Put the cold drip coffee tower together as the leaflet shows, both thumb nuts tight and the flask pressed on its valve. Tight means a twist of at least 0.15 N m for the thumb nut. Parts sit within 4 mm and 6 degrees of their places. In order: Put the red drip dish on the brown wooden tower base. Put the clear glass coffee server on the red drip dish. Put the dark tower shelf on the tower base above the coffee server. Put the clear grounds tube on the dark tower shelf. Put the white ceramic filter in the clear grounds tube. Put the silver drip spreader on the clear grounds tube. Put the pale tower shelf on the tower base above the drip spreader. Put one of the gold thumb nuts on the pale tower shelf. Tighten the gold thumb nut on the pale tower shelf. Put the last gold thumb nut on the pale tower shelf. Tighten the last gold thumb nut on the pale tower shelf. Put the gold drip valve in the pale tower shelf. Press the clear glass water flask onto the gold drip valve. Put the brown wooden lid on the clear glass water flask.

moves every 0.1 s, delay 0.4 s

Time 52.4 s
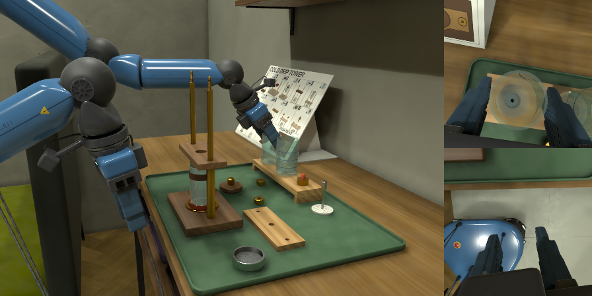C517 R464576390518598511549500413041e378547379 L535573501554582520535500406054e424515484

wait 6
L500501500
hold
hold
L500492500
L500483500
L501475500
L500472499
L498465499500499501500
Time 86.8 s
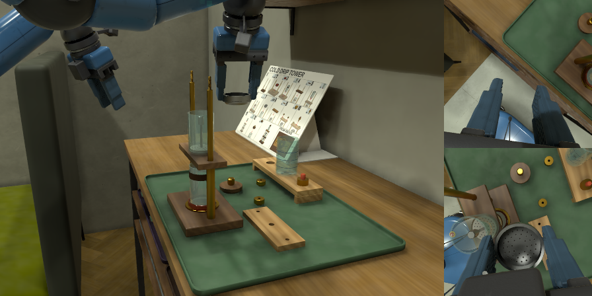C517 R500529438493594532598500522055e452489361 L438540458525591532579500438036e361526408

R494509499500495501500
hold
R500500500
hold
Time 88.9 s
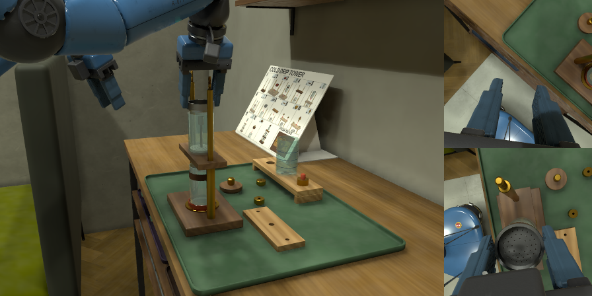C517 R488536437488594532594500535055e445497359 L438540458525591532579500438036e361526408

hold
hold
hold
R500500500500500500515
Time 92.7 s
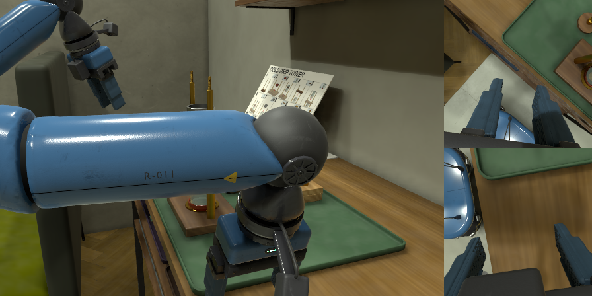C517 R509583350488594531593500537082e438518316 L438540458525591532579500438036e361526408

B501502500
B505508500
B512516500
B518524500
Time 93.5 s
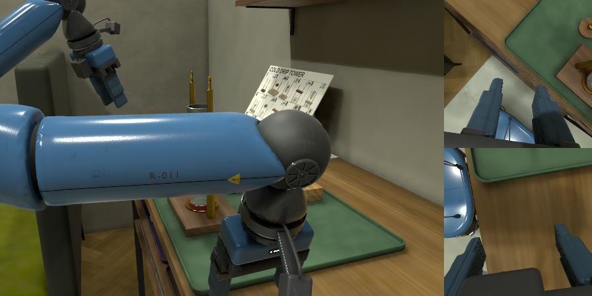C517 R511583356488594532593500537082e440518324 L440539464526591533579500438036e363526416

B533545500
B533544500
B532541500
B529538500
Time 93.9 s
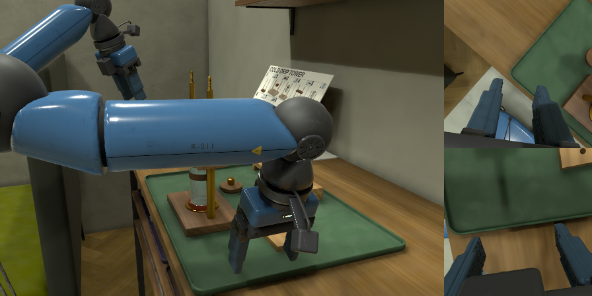C517 R518583380487594531593500537082e447518345 L447540488525591532579500438036e370526438

B525533500
B520527500
B514519500
B508511500
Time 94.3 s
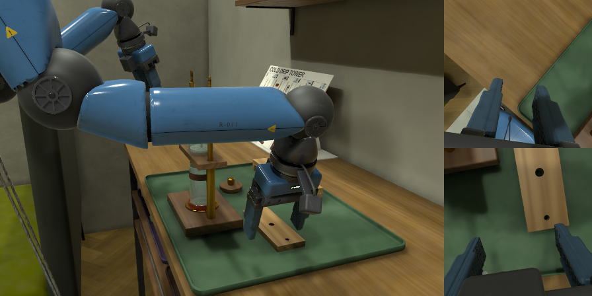C517 R524583402487594531593500537082e453518368 L454540510525591532579500438036e376526460

hold
hold
hold
hold
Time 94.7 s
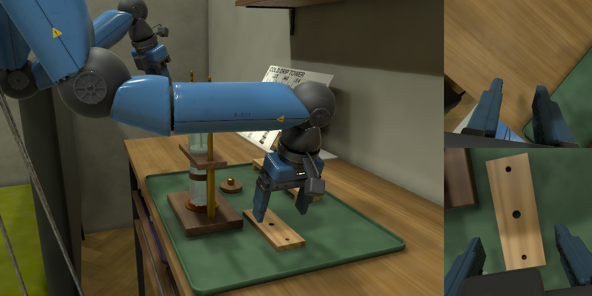C517 R527583413487594531593501537082e457518379 L457540522525591532579500438036e380526471

hold
hold
hold
hold
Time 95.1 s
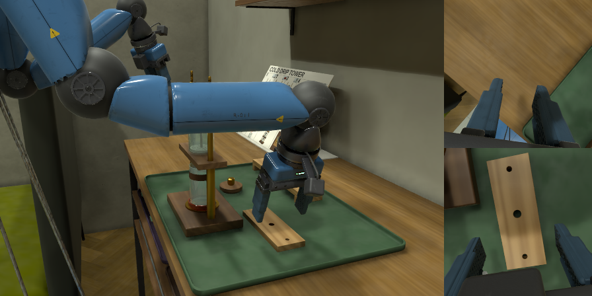C517 R527583412488594531593500537082e457518379 L457539520525591532579500438036e380526471

hold
hold
R501496499501501500500
R503493498
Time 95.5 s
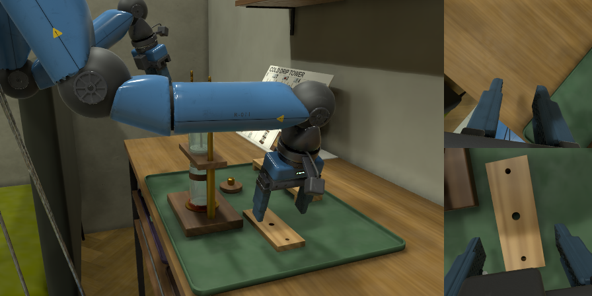C517 R527583413488594531593500537082e457518379 L457540521525591532579500438036e380526471

R501499499
R499506500500499500500
R498505500
hold
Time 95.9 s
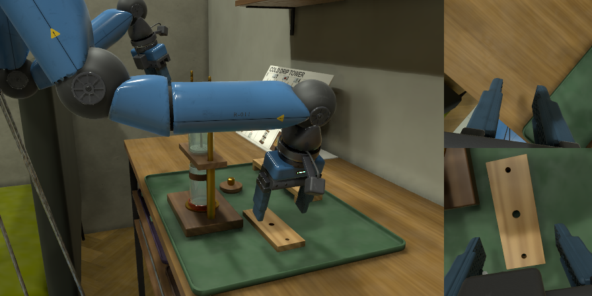C517 R528581412488594532593500536082e457518378 L457540521525591532579500438036e380526471

hold
hold
hold
R501500501
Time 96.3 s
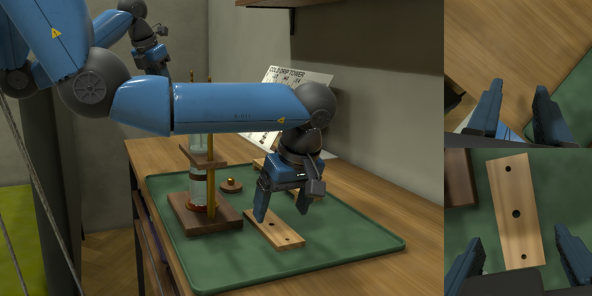C517 R527583412487594532593500537082e457518378 L457540521525591532579500438036e380526471

hold
R500500501
hold
hold
R499506502
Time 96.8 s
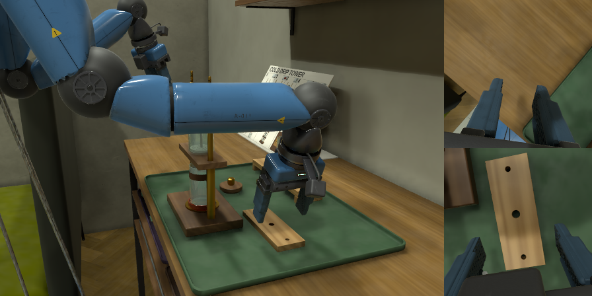C517 R528583412487594532593500537082e457517378 L457540521525591532579500438036e380526471

R498513504
R497517506
R497518507
R497515506
R498511504
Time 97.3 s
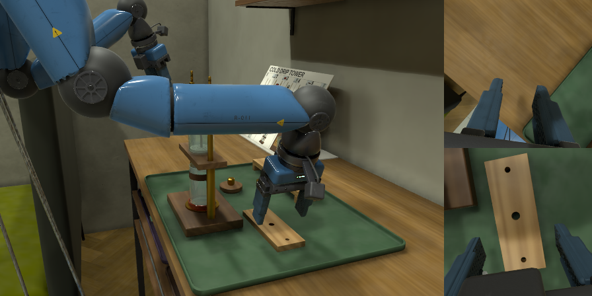C517 R527586413487594532593500537082e457517379 L457540521525591532579500438036e380526471

R499506501
hold
hold
R500500500499500500460
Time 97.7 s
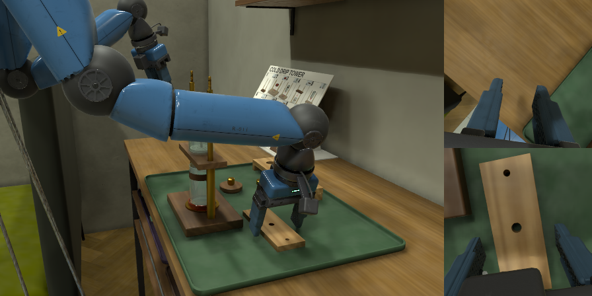C517 R526593416487594532593500537082e458517380 L457540521525591532579500438036e380526471

R500500500499500500460
R500499500500500500460
R500499500500500500460
R500500500500500500460
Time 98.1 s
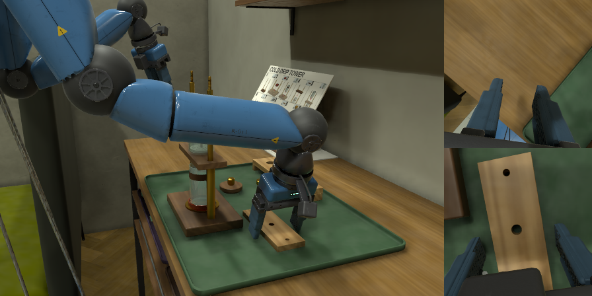C517 R526594416487594531593500537080e458517380 L457540521525591532579500438036e380526471

R500500500500500499490
R499500500500500500490
R499500500500500500490
hold
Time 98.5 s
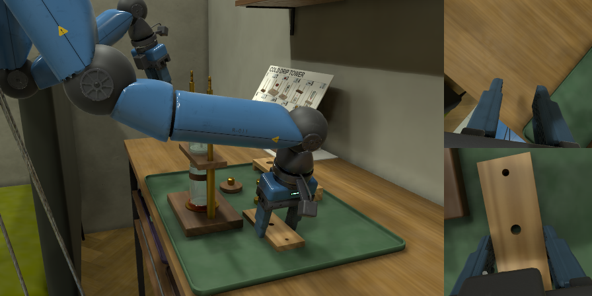C517 R526594416487594531593500537058e458517380 L457540521525591532579500438036e380526471

hold
hold
hold
R500492500
R501483500500501500500
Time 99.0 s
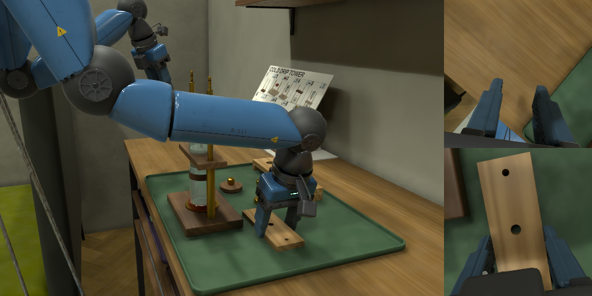C517 R526594416488594532593500537058e458517380 L457540521525591532579500438036e380526471

R501476500500502500500
R503471500500504500500
R509466499500508500500
R517462498500511501500
R524460497500513501500
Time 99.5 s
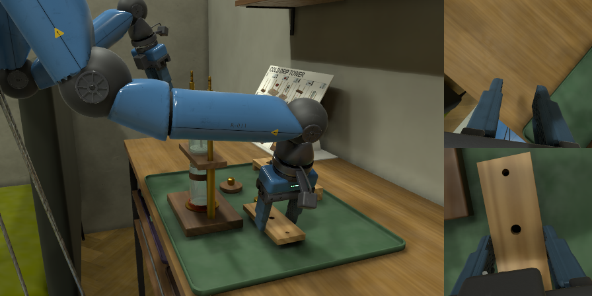C517 R526585416489594532594500534058e456518380 L457540521525591532579500438036e380526471

R528461496500513500500
R529462496501512500500
R529463497501511500500
R530462498500512500500
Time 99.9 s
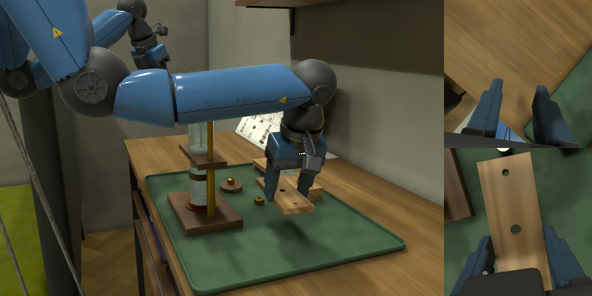C517 R535568415494594533599500517058e459517379 L457540521525591532579500438036e380526471

R530462499500513500500
R529466499500513500500
R527470498500512500500
R522476499500510500500
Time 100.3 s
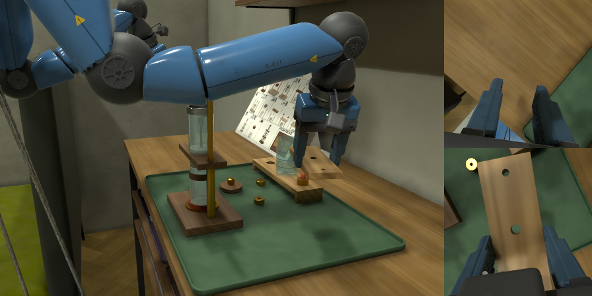C517 R548551414501594534600500498058e469511380 L457540521525591532579500438036e380526471

R516483499500507499500
R509491500500504499500
R502496500
R499499500
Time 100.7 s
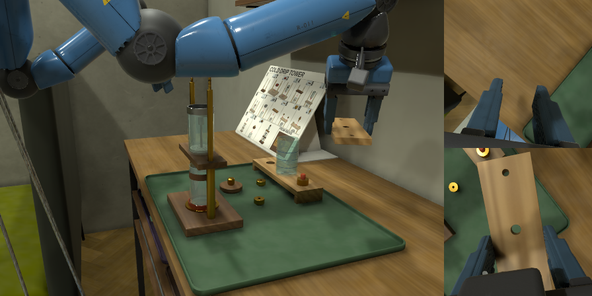C517 R559540413506594533598500481058e478504381 L457540521525591532579500438036e380526471

hold
L500500500
R500504500e501504500 L500504500e500504500
R500512500e501511500 L500512500e500512500
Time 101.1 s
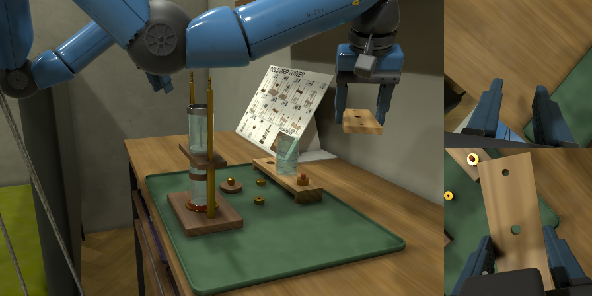C517 R560538413507594533598500479058e479503381 L457540521525591532579500438036e380526471

R500519500e500518500 L500519500e499518500
R500523500e500520500 L500524500e498520499
R500523500e500520500 L500523500e498520499
R499521500e500520500 L499520500e499520500
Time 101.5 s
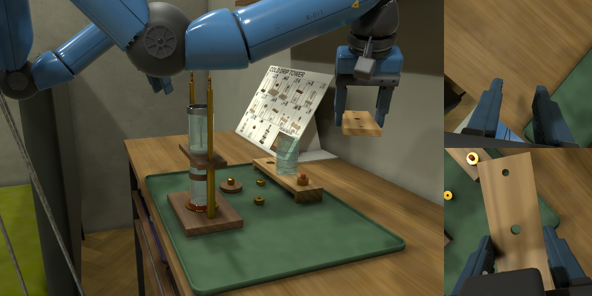C517 R560542413507594533598500479058e480505381 L457544521525591532579500438036e379528471

R499519500e500520500 L499519500e500520500
R500518500e501520500 L499519500e500520500
R500519500e501520500 L500520500e500520500
R500516500e501519500 L500517500e502520501
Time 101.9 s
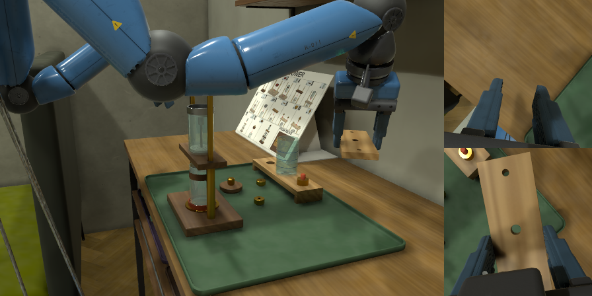C517 R560553413507594533598500479058e479514381 L457554521525591532579500438036e379537471

R500509500e502515500 L500509500e503516502
hold
hold
hold
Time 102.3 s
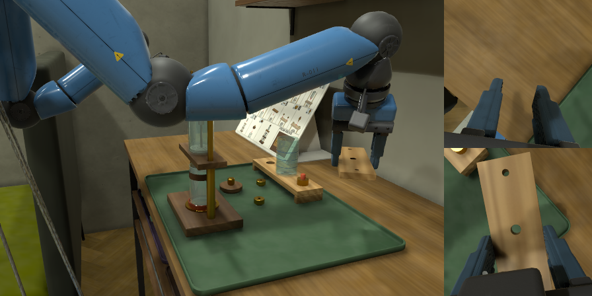C517 R560560413507594533598500479058e479523381 L457561521525591532579500438036e379546471

hold
hold
L508502495499501501500
L518504489498503502500
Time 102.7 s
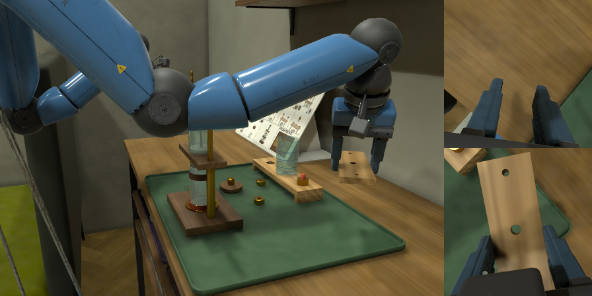C517 R561560413507594533598500479058e480525381 L457562521525591532579500438036e380548471

L527506483497504503500
L535507478495505504500
L539507475495506504500
L541508474495507504500
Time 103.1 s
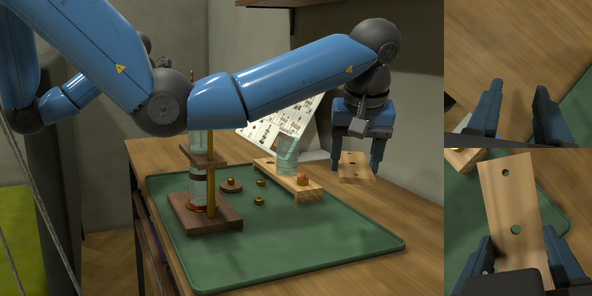C517 R560560413507594533598500479058e480525381 L461563518525592530577500437036e382548473

L541508473495507504500
L541507472496507504500
L540508471496507504500
L540508471496507503500
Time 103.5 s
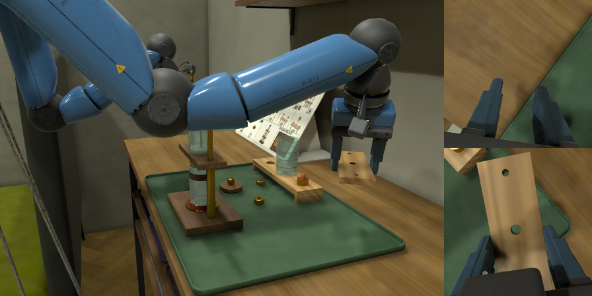C517 R561560413507594533598500479058e480525381 L480567506520596521570500429036e397546476

L540508472496506503500
L540509472496505504500
L540509473496504505500
L540509474496503505500
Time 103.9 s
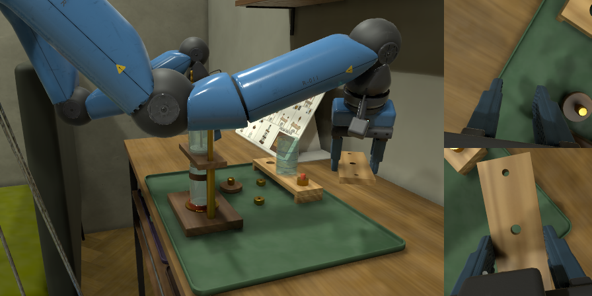C517 R561560413507594533598500479058e480525381 L498570494516598513563500422036e413542477

L537512477495501505500
L532516480495501506500
L521518487496501505500
L510517494496500503500
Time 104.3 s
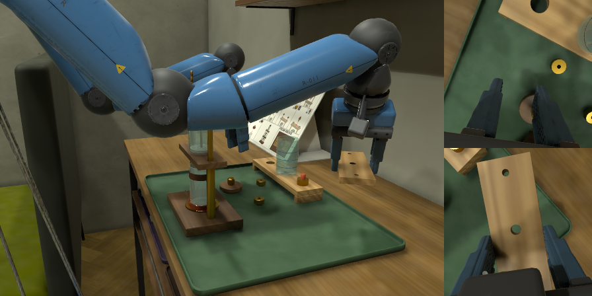C517 R561560413507594533598500479058e480525381 L516575482508599507558501419036e431533475

L503511499
L500503501499500500500
L499500501500500500500
hold
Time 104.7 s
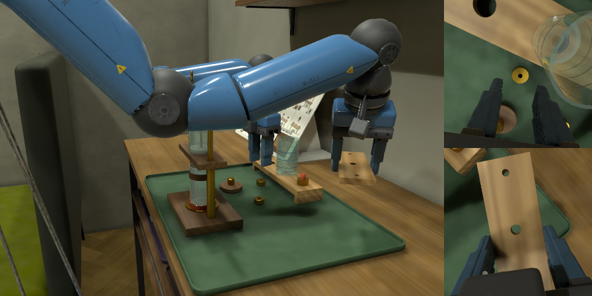C517 R561561413507594533598500479058e480525381 L524582477500600501558500418036e444524474

L500501500
L501506500
L500513501
L499518501
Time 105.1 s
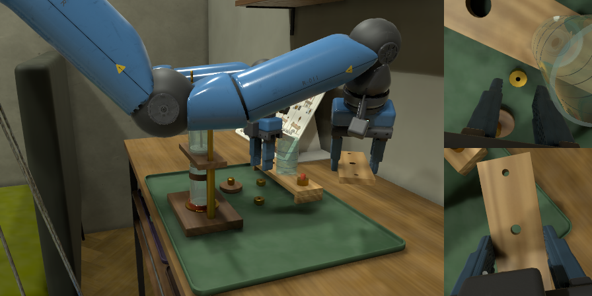C517 R561560413507594533598500479058e480525381 L524583477500600500558500418036e444523475

R499499500 L499519501
L500516501
L500512500
L499506500
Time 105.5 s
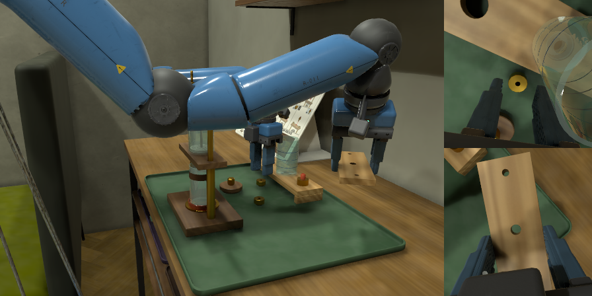C517 R561560413507594533598500479058e480525381 L524588477500600500558500418036e445523475

L499502500
L500500500
L500499500500500500464
L500499500
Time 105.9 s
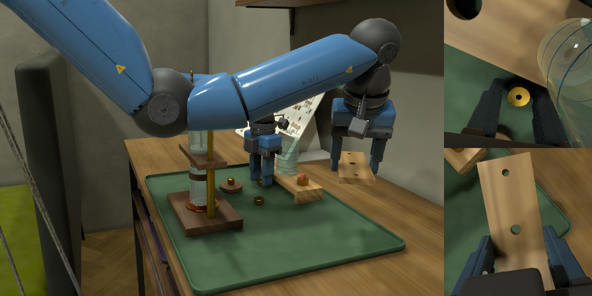C517 R561560413507594533598500479058e479525381 L524594478500600500558500418036e445522475

hold
hold
hold
hold
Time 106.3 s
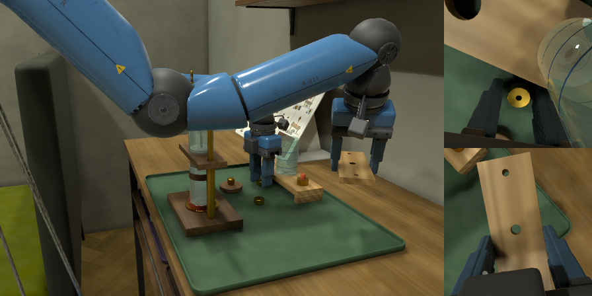C517 R560560413507594533598500479058e480525381 L524594478500600500558500418036e446522475

hold
hold
L499490500
L499480500
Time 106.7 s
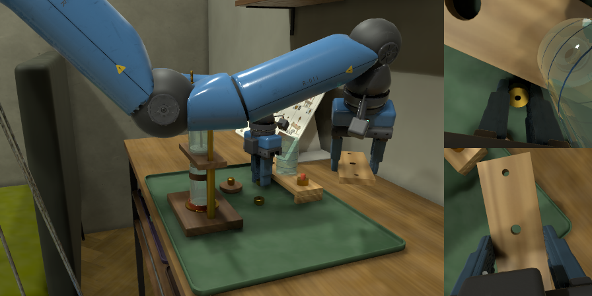C517 R560560413507594533598500479058e480525381 L525594478500600500558500418022e446522475

L498472500500498500500
L496467502500496500500
L490464506500493500500
L482467513501490500500
L474480522501485500500
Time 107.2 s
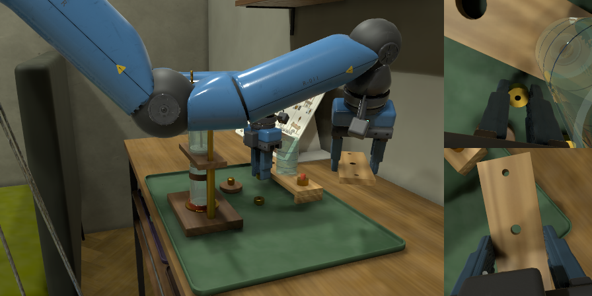C517 R561560413507594533598500479058e480525381 L524586478501600500559500419022e444524475

L469492531500480501500
L475499535500475501500
L486501535500473500500
L495500533500473500500
